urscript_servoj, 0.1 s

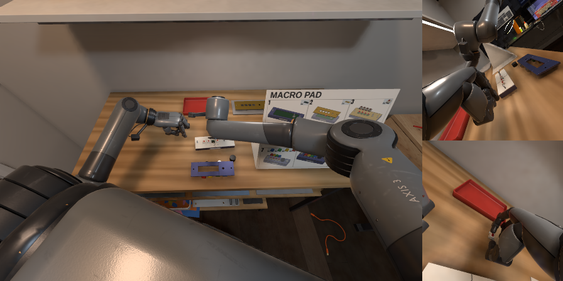R joints 79 9 -97 75 40 -57 89, 567 195 29, 0 0 -100, 96 29 0, 7, tips 18 30 107, 25 62 109, 6 44 75, -13 40 66. L joints -12 30 15 116 88 -77 -61, 447 281 50, 19 -36 -91, -43 81 -41, 0, tips 23 -43 81, 23 -47 124, 6 -44 75, -13 -41 67. Torso joints 635. Head 22 56. Camera 116 27 597, 52 21 -83, 37 -93 0
servoj([1.3733, 0.1524, -1.6985, 1.3113, 0.7053, -0.9876, 1.5472]) # right
rq_move(237) # right
set_thumb([0.018, 0.030, 0.107]) # right
set_index([0.025, 0.062, 0.109]) # right
set_middle([0.006, 0.044, 0.075]) # right
set_ring([-0.013, 0.040, 0.066]) # right
servoj([-0.2131, 0.5287, 0.2562, 2.0180, 1.5325, -1.3515, -1.0732]) # left
rq_move(255) # left
set_thumb([0.023, -0.043, 0.081]) # left
set_index([0.023, -0.047, 0.124]) # left
set_middle([0.006, -0.044, 0.075]) # left
set_ring([-0.013, -0.041, 0.067]) # left
set_torso([0.635])
set_head([0.3824, 0.9779])

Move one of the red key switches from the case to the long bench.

servoj([1.3836, 0.1752, -1.6840, 1.3576, 0.7176, -1.0150, 1.5454]) # right
rq_move(244) # right
set_thumb([0.017, 0.031, 0.106]) # right
set_index([0.026, 0.061, 0.107]) # right
set_middle([0.006, 0.044, 0.072]) # right
set_ring([-0.013, 0.040, 0.063]) # right
set_thumb([0.023, -0.044, 0.081]) # left
set_index([0.023, -0.048, 0.124]) # left
